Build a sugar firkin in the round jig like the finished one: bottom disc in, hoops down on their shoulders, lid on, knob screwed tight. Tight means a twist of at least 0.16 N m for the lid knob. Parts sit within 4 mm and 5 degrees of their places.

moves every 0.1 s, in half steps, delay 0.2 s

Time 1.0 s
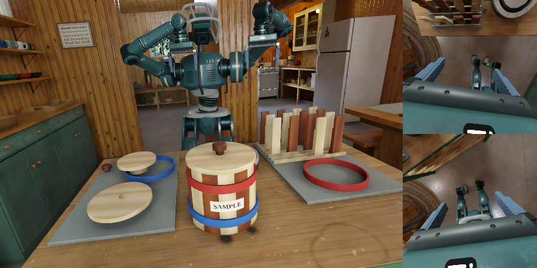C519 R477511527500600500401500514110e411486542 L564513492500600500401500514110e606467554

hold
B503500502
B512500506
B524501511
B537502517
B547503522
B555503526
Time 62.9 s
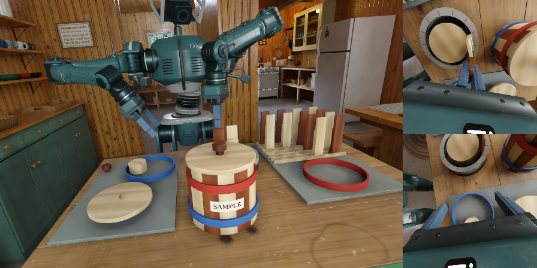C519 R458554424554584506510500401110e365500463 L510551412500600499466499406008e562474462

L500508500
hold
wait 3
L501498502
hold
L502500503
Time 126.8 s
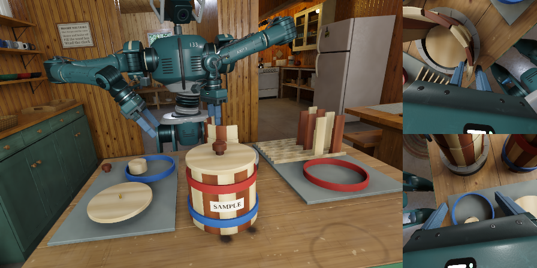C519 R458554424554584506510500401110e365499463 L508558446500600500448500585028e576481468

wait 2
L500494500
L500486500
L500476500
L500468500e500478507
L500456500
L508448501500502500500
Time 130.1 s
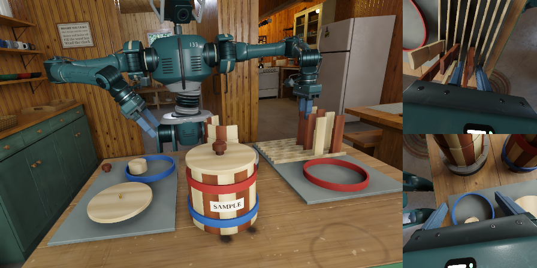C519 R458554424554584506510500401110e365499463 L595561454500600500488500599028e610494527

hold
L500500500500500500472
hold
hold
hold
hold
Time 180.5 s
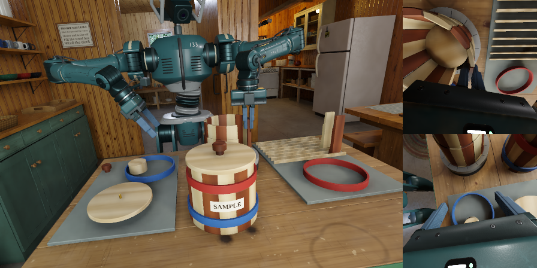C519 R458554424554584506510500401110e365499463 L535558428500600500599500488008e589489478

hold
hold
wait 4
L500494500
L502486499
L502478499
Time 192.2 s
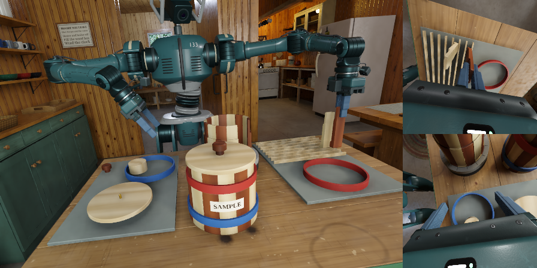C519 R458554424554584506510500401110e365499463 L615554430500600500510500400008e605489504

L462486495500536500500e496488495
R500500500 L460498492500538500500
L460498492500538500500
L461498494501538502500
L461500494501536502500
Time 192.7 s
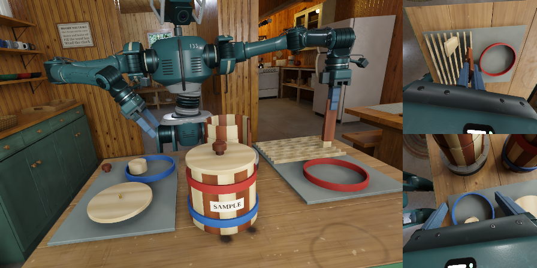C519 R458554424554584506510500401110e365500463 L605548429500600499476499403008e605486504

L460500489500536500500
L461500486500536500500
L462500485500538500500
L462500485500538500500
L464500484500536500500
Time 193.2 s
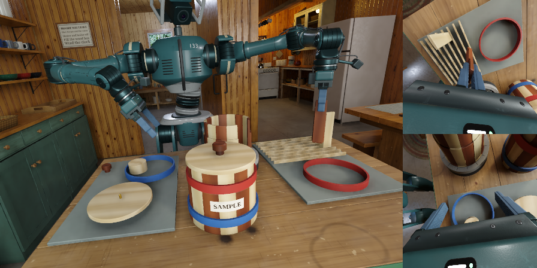C519 R458554424554584506510500401110e365500463 L594548426500600500444500417008e603486500

L463498482500536500500
L460498482500538500500e488490477
L460498482500538500500
L461500484500536500500
L462502481498536501500
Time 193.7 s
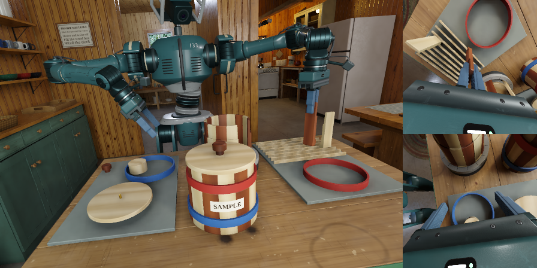C519 R458554424554584506510500401110e365499463 L584547421500600500419500441008e600484494

L462500481498538501500
L463498482500538500500
L463498482500536500500
L462500481500536500500
L460500479500536500500e480492472
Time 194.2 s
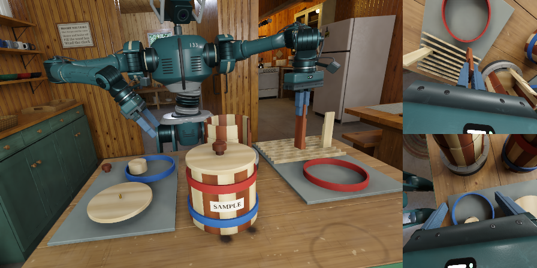C519 R458554424554584506510500401110e365499463 L574547416500600500404500472008e597485488

L460500479500536500500
L462500481500538500500
L463502480500538500500
L463500480498536501500
L463500482498536501500
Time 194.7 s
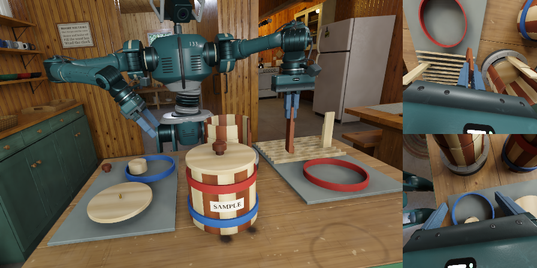C519 R458554424554584506510500401110e365498463 L564548411500600500400500503008e592484482

L462500485499538498500
L463500490499538498500
L461500494500536500500e480494482
L460500496500536500500
L460498499500538500500
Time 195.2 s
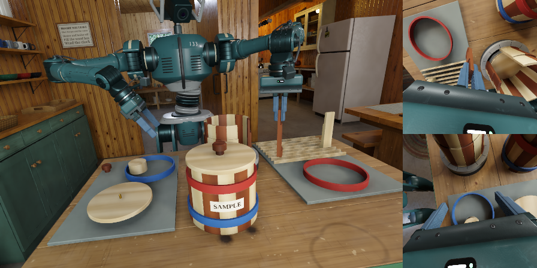C519 R458554424554584506510500401110e365498463 L554548407500600500407500537008e587485476

L458500503500538500500
L457502506502536499500
L457500506502536499500
L457500506500538500500
L456500507500536500500
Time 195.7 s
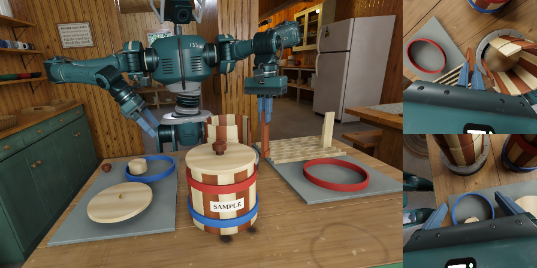C519 R458554424554584506510500401110e365499463 L543548408500600500425500566008e582484472

L458500510501530502500e485494489
L461502511501524502500
L466504515500514500500
L470508519500506500500
L479510515
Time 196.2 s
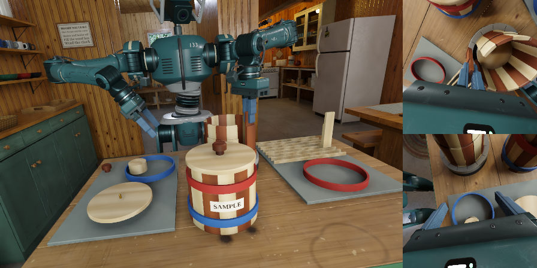C519 R458554424554584506510500401110e365499463 L531548411500600501447500585008e578484468

L487514509
L495514506
L498512504
hold
L500502500
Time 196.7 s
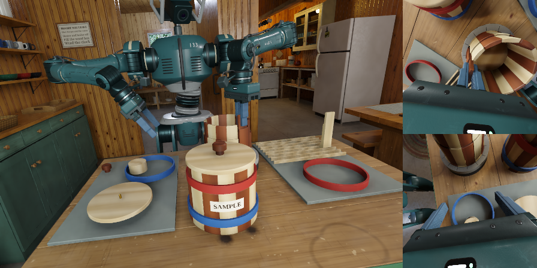C519 R458554424554584506510500401110e365499463 L527551413500600501448499585008e578485468

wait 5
L498502501
L498504501499500498500
L497504502
L497504502
L500506503
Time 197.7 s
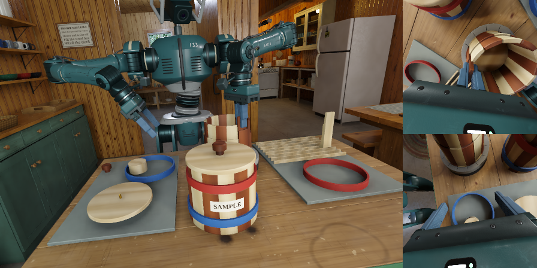C519 R458554424554584506510500401110e365499463 L527552414500600500448500585008e578485468

L501506502
L501508502
L500510500
L500512500
L499512498
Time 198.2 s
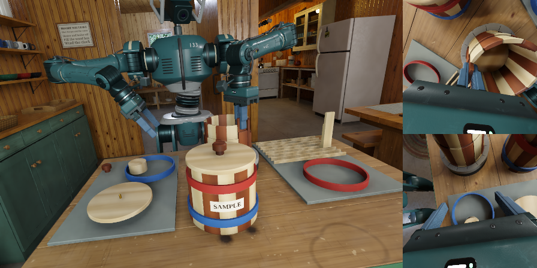C519 R458554424554584506510500401110e365499463 L527554414501600500448500585008e578486468

L499512498
L499512498
L499510498
L499508498
L499506498
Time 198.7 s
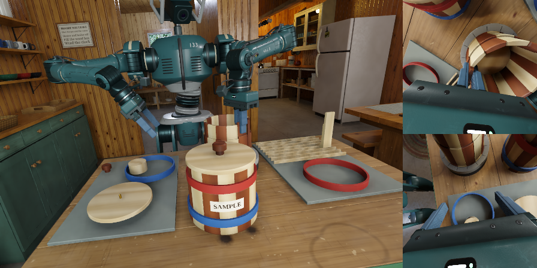C519 R458554424554584506510500401110e365499463 L527558414501600500448500585008e577488467

L500504500
L500502500
hold
hold
L500500500500500500520
hold
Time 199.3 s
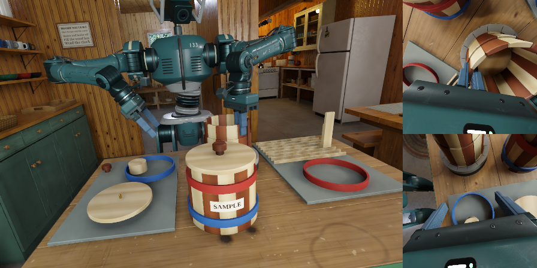C519 R458554424554584506510500401110e365499463 L526559414501600500448500585008e577488467

hold
hold
hold
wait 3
L500494500
L500488500
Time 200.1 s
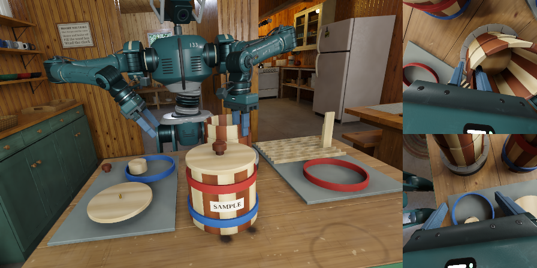C519 R458554424554584506510500401110e365499463 L526559414501600500448500585028e577488467

L500478500
L501470502e500480503
L501458502
L506448501500496500500
L518458504500484500500
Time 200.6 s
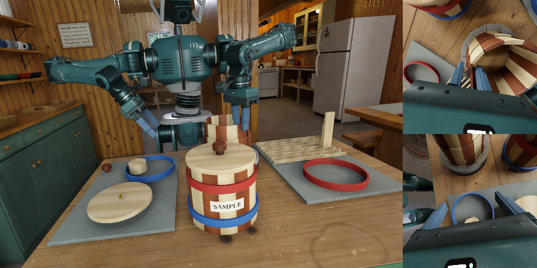C519 R458554424554584506510500401110e365499463 L527552414501600500448500585028e577485468

L534478510500470500500
L542492514500462500500
L543498516500462500500
L542500514502462499500e525494524
L542500514502462499500
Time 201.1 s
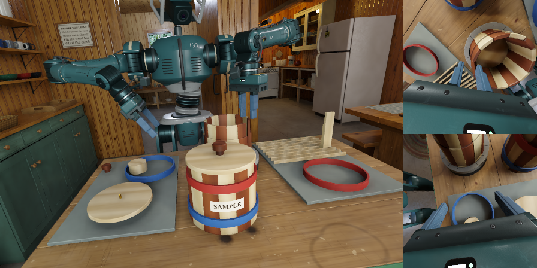C519 R458554424554584506510500401110e365499463 L534546416501600500430500571028e582482472

L542500514500462500500
L542500514500462500500
L544500513500462500500
L544502513500462500500
L545502514500462500500
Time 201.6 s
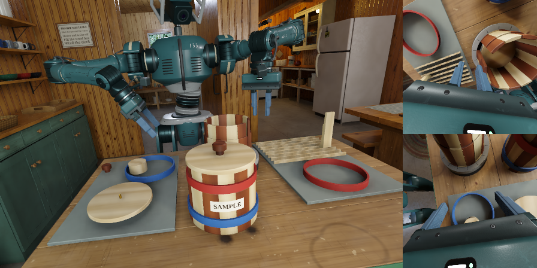C519 R458554424554584506510500401110e365499463 L545546420501600500409500542028e589482479

L545500514500462500500e523496528
L543500516500462500500
L541500515500462500500
L541502515502462499500
L541500512500464500500
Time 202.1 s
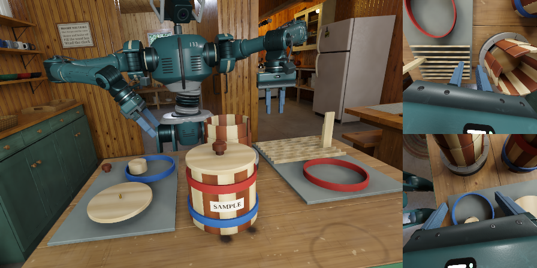C519 R458554424554584506510500401110e365499463 L559546424500600500400500504028e597482488

L542502514500464500500
L545502514500462500500
L545500514500462500500
L542500514499462498500
L541500515499462498500
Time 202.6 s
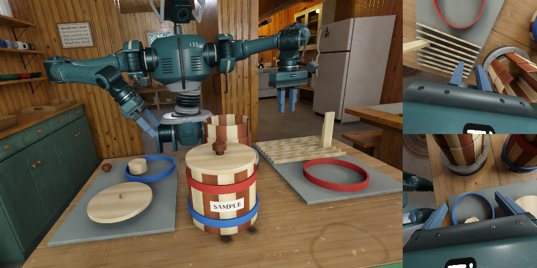C519 R458554424554584506510500401110e365499463 L570546428500600500405500470028e601484496

L541500515500462500500
L542500514500462500500e510498525
L544500513500462500500
L544502513500462500500
L544504513500462500500
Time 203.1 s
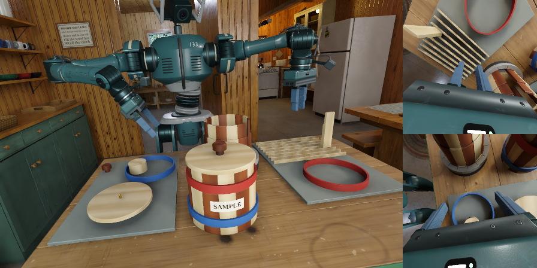C519 R458554424554584506510500401110e365499463 L582546432500600500421500438028e605485503

L544502513500462500500
L544500513500462500500
L542500514500464500500
L543502516500464500500
L543502516500462500500
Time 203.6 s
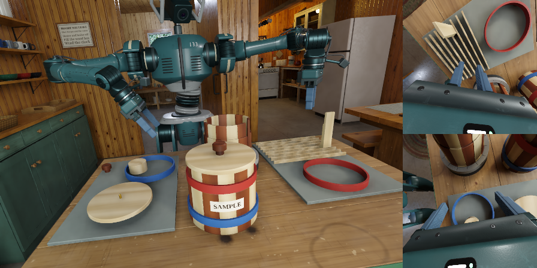C519 R458554424554584506510500401110e365499463 L593547436500600500448500415028e607487509

L542500514500462500500
L542500514499462498500
L542500514500462497500
L542502514500462500500
L542502514500462500500
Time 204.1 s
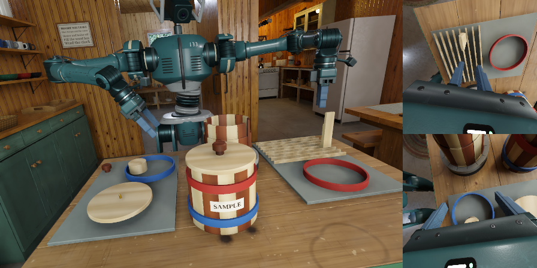C519 R458554424554584506510500401110e365499463 L605547440501600500481500402028e608489515

L542510514500464500500
L539520514500466500500
L523536508500478500500
L507546503
L500548500
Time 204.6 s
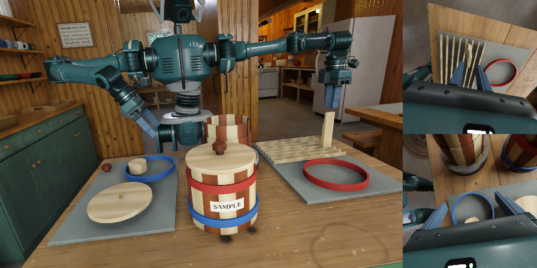C519 R458554424554584506510500401110e365499463 L614550443500600500510500401028e609490518

L500540500
L500530500
L500520500
L500512500
L500510500
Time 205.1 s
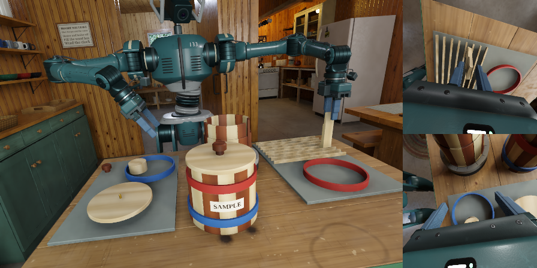C519 R458554424554584506510500401110e365499463 L614561443500600500511500401028e609492517

hold
hold
L500498500500500500472
hold
hold
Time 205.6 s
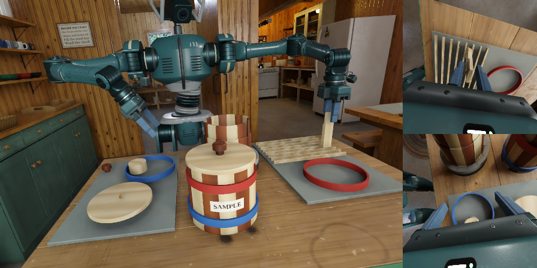C519 R458554424554584506510500401110e365499463 L615562443500600500511500401023e609493517

hold
hold
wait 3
L500496500
L500490500
L500482500e500490503
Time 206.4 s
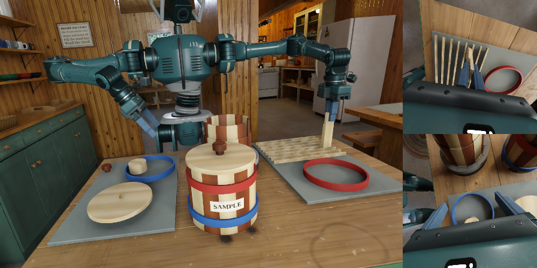C519 R458554424554584506510500401110e365499463 L615562443500600500511500401008e609493517

L500476500
L500468500
L497458500500502500500
L488448497500510500500
L475446493500522500500
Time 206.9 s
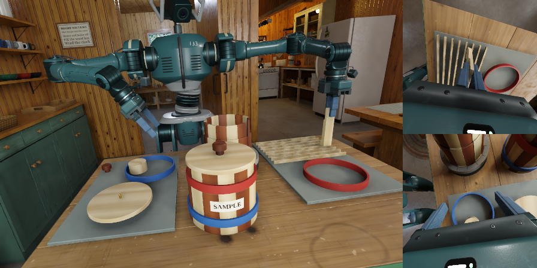C519 R458554424554584506510500401110e365498463 L615557443500600500511500401008e609491517

L464462491500530500500
L459484490500536500500
L457496492500538500500
L459500490500538500500
L457502489500538500500e496490484
